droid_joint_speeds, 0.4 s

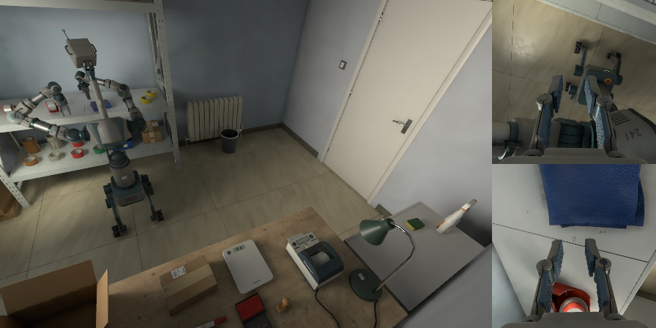R joints 149 -2 -85 64 -80 99 -24, 582 88 1004, 37 0 -93, -93 -2 -37, 30. L joints 161 61 -79 124 -43 116 -93, 330 260 988, 9 2 -100, 20 -98 0, 30. Torso joints 83. Base. Camera -1780 -56 1941, 63 -45 -63, -51 -85 9

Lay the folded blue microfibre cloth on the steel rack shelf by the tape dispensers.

[-0.07, 0.09, 0.09, 0.07, 0.04, 0.02, -0.64, 0.69, 0.00, 0.00, 0.00, 0.00, 0.00, 0.00, 0.00, 0.68, 0.000, 0.000, 0.000, 0.000]
